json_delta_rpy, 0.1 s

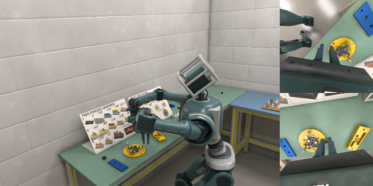R 478 -50 121, -1 -1 -100, -42 -91 1, 12. L 370 108 119, 0 0 -100, 100 -1 0, 19. Base. Camera 63 1309 861, 25 -92 -31, -97 -24 -6

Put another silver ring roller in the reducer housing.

{"right": {"position": {"x": 6.4, "y": 16.5, "z": -6.0}, "rotation": {"roll": -0.1, "pitch": 0.0, "yaw": 0.2}, "grip": 0.00}}
